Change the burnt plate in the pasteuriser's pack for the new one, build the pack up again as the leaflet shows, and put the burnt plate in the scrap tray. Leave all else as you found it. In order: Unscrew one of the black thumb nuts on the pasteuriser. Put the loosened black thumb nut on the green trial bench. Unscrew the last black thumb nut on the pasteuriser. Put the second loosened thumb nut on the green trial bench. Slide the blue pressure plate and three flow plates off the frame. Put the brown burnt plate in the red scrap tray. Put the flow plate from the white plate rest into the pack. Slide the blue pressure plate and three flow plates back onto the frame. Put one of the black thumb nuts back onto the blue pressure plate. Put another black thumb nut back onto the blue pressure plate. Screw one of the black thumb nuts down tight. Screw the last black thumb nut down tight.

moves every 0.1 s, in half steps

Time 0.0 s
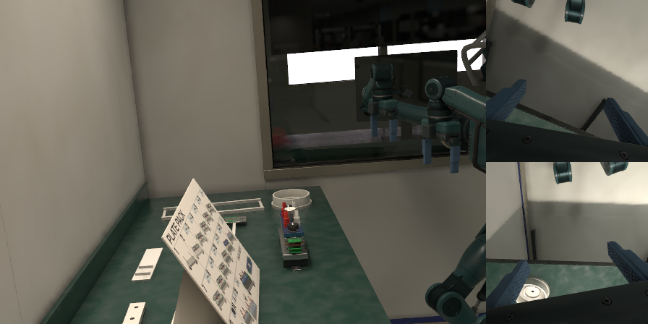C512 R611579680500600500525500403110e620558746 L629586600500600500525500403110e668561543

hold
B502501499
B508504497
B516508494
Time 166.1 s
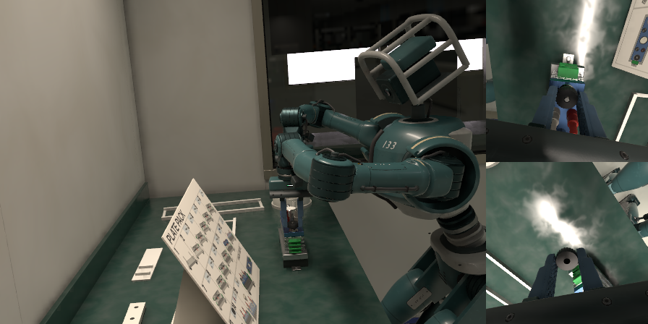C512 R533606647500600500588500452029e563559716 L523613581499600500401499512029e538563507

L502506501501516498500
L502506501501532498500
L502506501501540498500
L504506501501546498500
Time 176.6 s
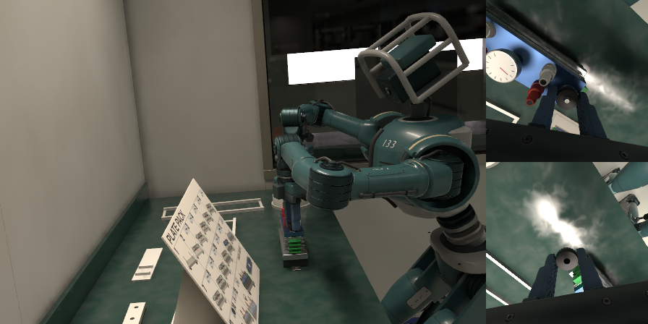C512 R533606647500600500588500452029e563559716 L524614580500600500526500403029e537567507

L502498501500610500500
L502498501500610500500
L502498501500612500500
L502498501500610500500e499504502
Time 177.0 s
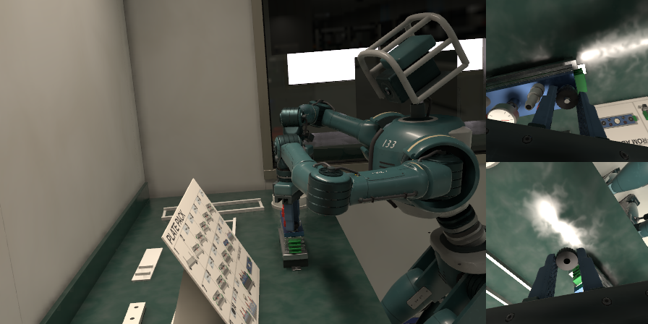C512 R533606647500600500588500452029e563559716 L523614580500600500446500416029e537570507

L502498501500604500500
L502500501500580500500
L502500501500550500500
L502500501500524500500
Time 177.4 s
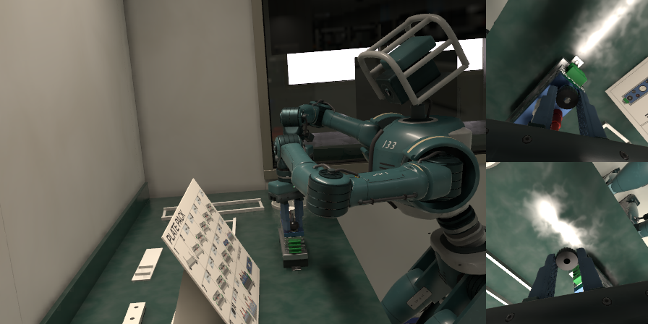C512 R533605647500600500588500452029e563559716 L523614581500600500411500454029e537571508

hold
hold
L502500501500500500515
L502500501500500500509
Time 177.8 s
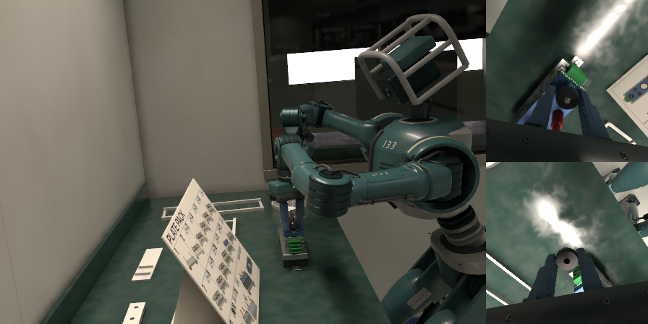C512 R533605647500600500588500452029e563559716 L524614581500600500410500456038e537571508

hold
L500500500500498500500
L500498500500496500500
L500482500500484500500
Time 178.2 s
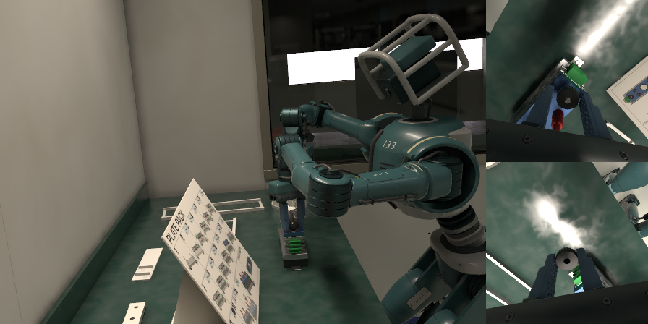C512 R533606647500600500588500452029e563559716 L524614581500600500411500454038e537571508

L501470498500466500500
L501478498500434500500
L500492500500404500500e503482499
L499500502500394500500
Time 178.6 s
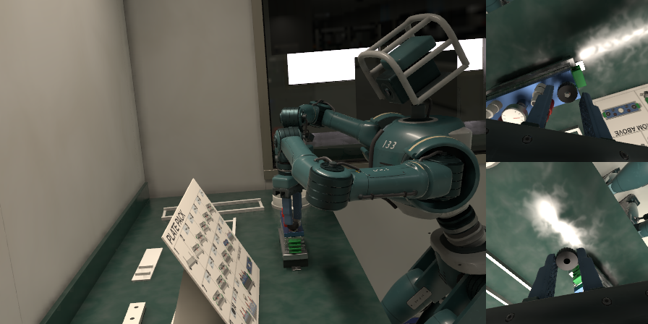C512 R533605647500600500588500452029e563559716 L524610580500600500450500413038e537567508

L500500500500392500500
L500498500500390500500
L500500500500390500500e504484499
L499500502500390500500
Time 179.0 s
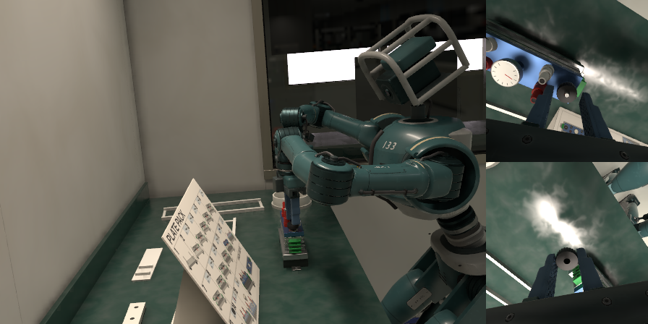C512 R533606647500600500588500452029e563559716 L524610580500600500521500402038e538565508

L499498502500390500500
L499498502502390501500
L500500500502390501500
L501500498500392500500e503482497
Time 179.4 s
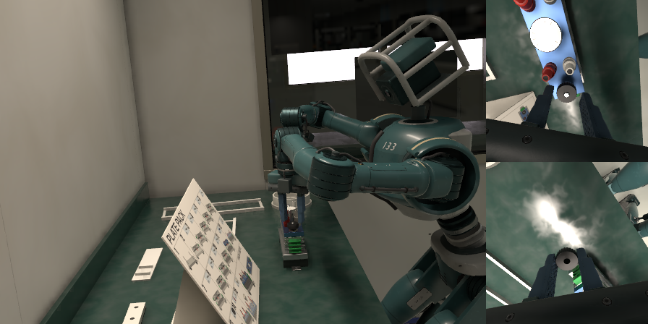C512 R533605647500600500588500452029e563560716 L524609581500600500591500459038e538562507

L498500499500390500500
L498500499500392500500
L500502500500390500500
L500498500500390500500e506482500
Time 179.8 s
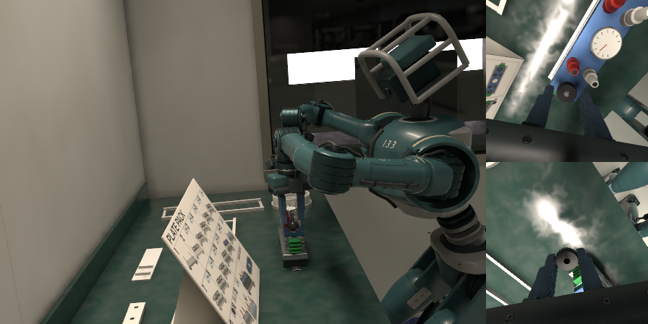C512 R533606647500600500588500452029e563559716 L524609581500600500591500540038e539559507

L500498500500392500500
L500500500500392500500
L500500500500392500500
L500500500500390500500e506478502
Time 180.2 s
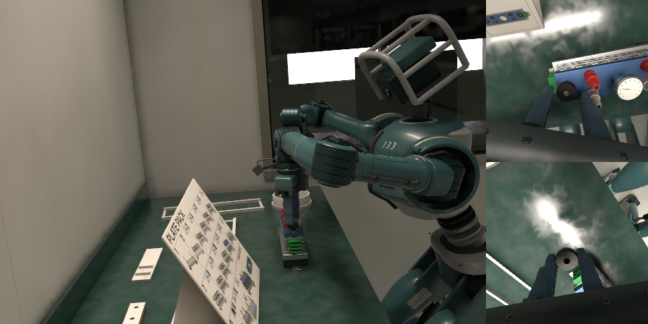C512 R533605647500600500588500452029e563559716 L524609581500600500532500595038e540556507

L500500500500392500500
L500500500500392500500
L502500501500390500500
L502500501500390500500
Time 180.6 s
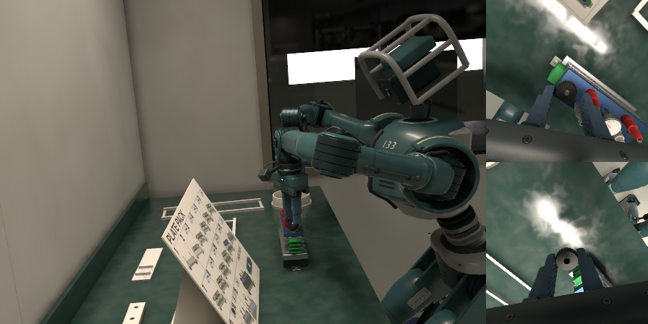C512 R533606647500600500588500452029e563559716 L524609581500600500452500588038e541551508

L500500500500392500500e507476504
L500500500500390500500
L500502500500396500500
L500514500500422500500
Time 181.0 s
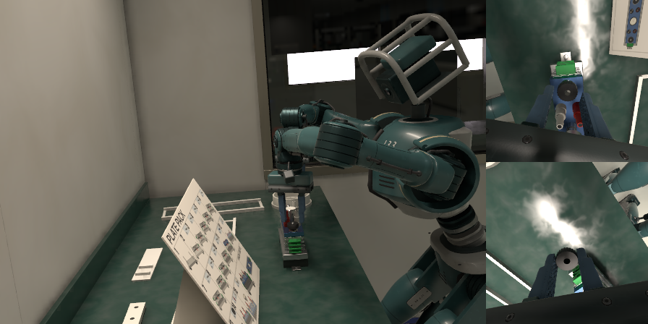C512 R533606647500600500588500452029e563559716 L524610581500600500406500534038e543547509

L502526501500452500500
L503522499500478500500
L501510498500494500500
L498504499
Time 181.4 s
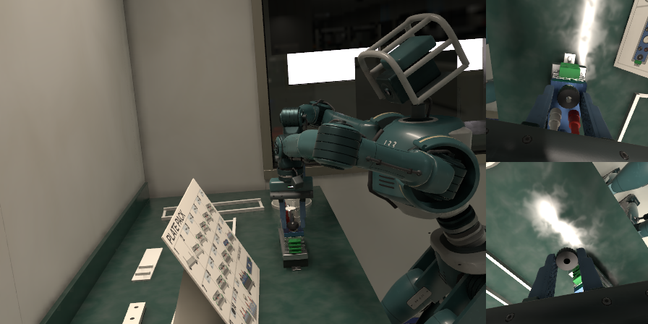C512 R533605647500600500588500452029e563559716 L524614581500600500401500512038e542547509

hold
L500500500
L500500500500500500462
hold
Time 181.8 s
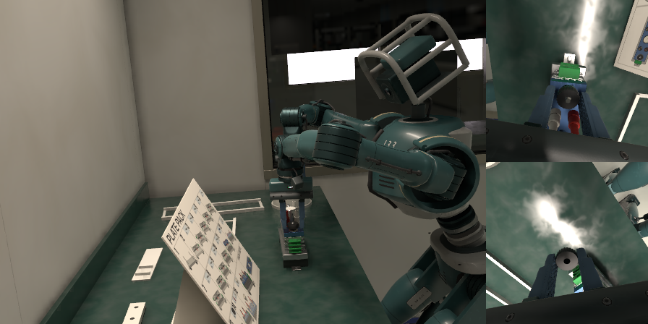C512 R533605647500600500588500452029e563559716 L524614581499600500401499512031e542547509

L500500500
hold
L503500499500504500500
L503500499500516500500
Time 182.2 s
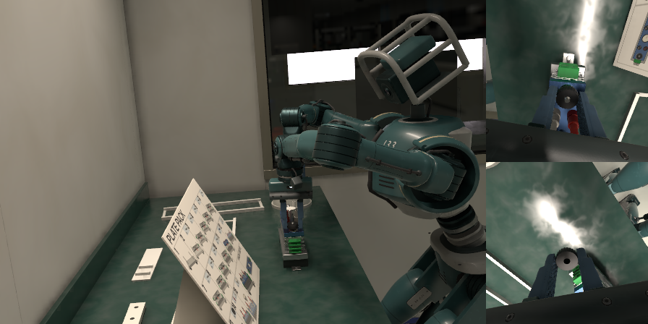C512 R533606647500600500588500452029e563559716 L523614581499600500401499515029e542547509

L503500499500534500500
L502500501500566500500
L502500501500596500500
L502500501500608500500e496514499
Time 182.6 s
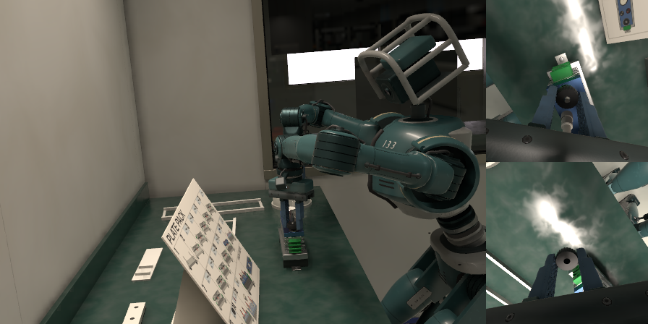C512 R533605647500600500588500452029e563559716 L524614581500600500418499557029e541550508

L500500500500608500500
L500500500500608500500
L500500500498610499500
L500500500498610499500
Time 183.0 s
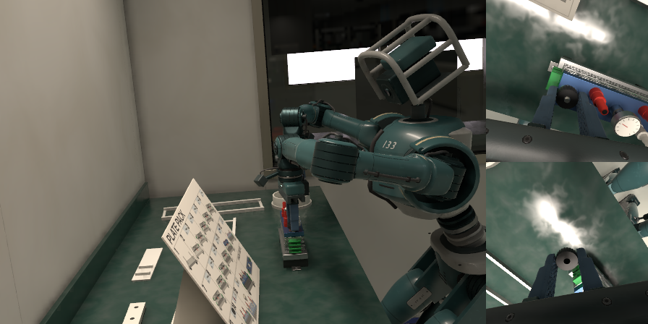C512 R533605647500600500588500452029e563559716 L524614581500600500498500600029e540554507

L500500500500608500500
L500500500500608500500e497510501
L500500500500608500500
L499500502500610500500
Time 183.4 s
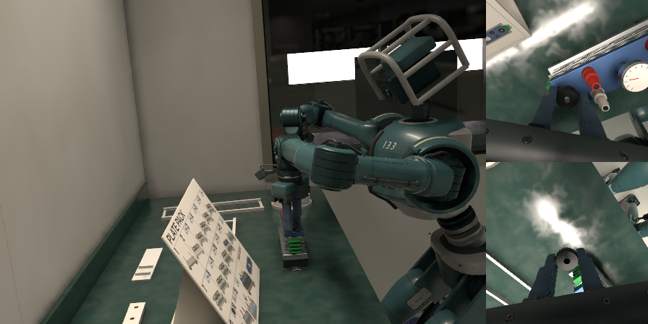C512 R533606647500600500588500452029e563559716 L524614581500600500572500569029e540557507

L501500503500608500500
L501500503499608502500
L501500504500610500500e497508503
L501500504500610500500
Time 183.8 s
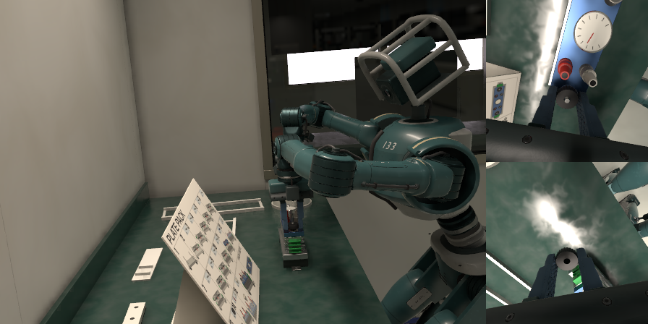C512 R533606647500600500588500452029e563559716 L524614580500600500600500493029e539561507

L501500503500608500500
L503500503500608500500
L504500501500608500500
L504500501500610500500e498508499
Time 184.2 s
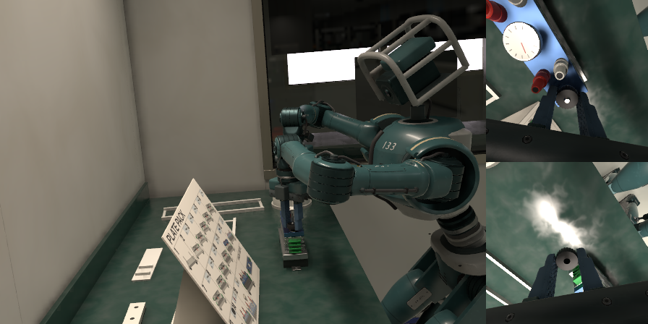C512 R533605647500600500588500452029e563560716 L524614580500600500563500422029e538564507

L504500501500610500500
L504500501500610500500
L504498501500610500500
L504498501500610500500e500506500
